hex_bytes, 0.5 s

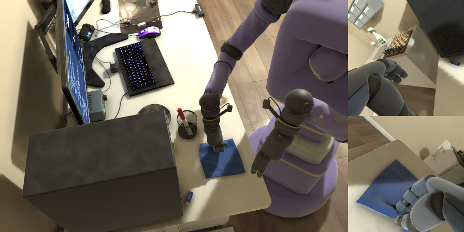R 97 1075 596, 0 100 6, 13 6 -99, 2, tips 16 27 106, 26 45 106, 7 45 106. L 211 829 413, 0 100 0, 57 0 82, 83, tips 17 11 104, 26 -92 107, 7 -92 107. Camera 1095, -6 82 57, 100 7 0

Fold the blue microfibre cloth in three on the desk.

80A8AF724C0C8097FFFFF8008437D98007D77E58007E47F2800800800800800800000800800800800800800800800800
